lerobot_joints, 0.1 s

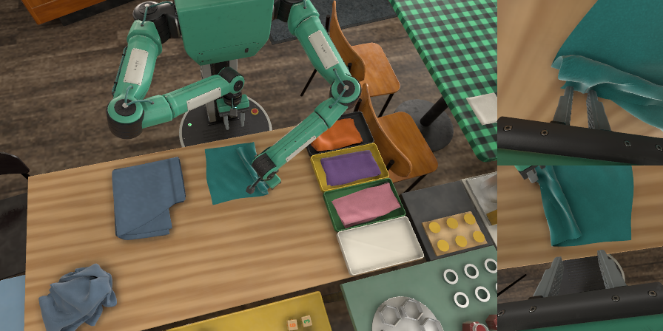R joints 95 20 -105 134 -109 84 116, 382 -34 164, 25 0 -97, 0 -100 0, 50. L joints 81 15 -107 81 -96 82 2, 584 60 16, -9 19 -98, -92 -40 0, 20. Torso joints 659. Base. Camera 1044 -190 1293, -39 13 -91, 25 97 3
{"right_j1.pos": 95.5, "right_j2.pos": 20.5, "right_j3.pos": -104.7, "right_j4.pos": 133.9, "right_j5.pos": -108.8, "right_j6.pos": 83.6, "right_j7.pos": 115.9, "right_grip.pos": 45, "left_j1.pos": 80.8, "left_j2.pos": 15.1, "left_j3.pos": -106.7, "left_j4.pos": 81.3, "left_j5.pos": -95.7, "left_j6.pos": 82.1, "left_j7.pos": 2.2, "left_grip.pos": 18, "t1.pos": 658.6, "forward.pos": 0.0, "left.pos": 0.0, "turn_left.pos": 0.0}

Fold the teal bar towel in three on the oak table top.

{"right_j1.pos": 95.5, "right_j2.pos": 20.5, "right_j3.pos": -104.7, "right_j4.pos": 133.9, "right_j5.pos": -108.7, "right_j6.pos": 83.6, "right_j7.pos": 115.8, "right_grip.pos": 45, "left_j1.pos": 80.4, "left_j2.pos": 15.1, "left_j3.pos": -106.9, "left_j4.pos": 81.1, "left_j5.pos": -96.1, "left_j6.pos": 81.7, "left_j7.pos": 2.1, "left_grip.pos": 16, "t1.pos": 658.2, "forward.pos": 0.0, "left.pos": 0.0, "turn_left.pos": 0.0}
